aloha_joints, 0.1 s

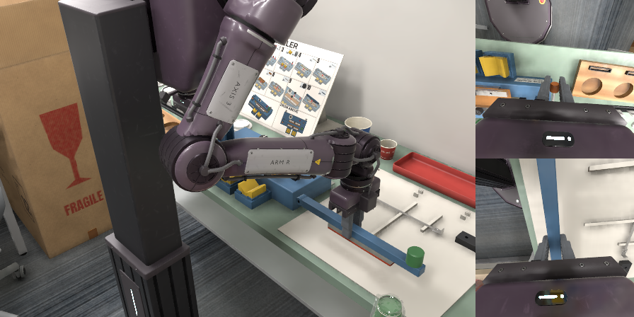R joints -38 -9 16 117 -15 -78 90, 240 -274 75, 0 0 -100, 100 -5 0, 22. L joints 47 76 -98 119 -47 -31 119, 249 295 108, 0 0 -100, 5 100 0, 17. Torso joints 947. Base. Camera -478 -742 779, 56 65 -52, 73 -68 -6
[0.816, 1.318, -1.718, 2.084, -0.821, -0.547, 2.076, 0.15, -0.657, -0.152, 0.272, 2.036, -0.259, -1.360, 1.572, 0.20, 0.947, 0.000, 0.000, 0.000]

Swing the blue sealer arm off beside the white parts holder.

[0.818, 1.319, -1.717, 2.084, -0.823, -0.546, 2.077, 0.00, -0.686, -0.118, 0.267, 2.011, -0.315, -1.309, 1.651, 0.00, 0.947, 0.000, 0.000, 0.000]
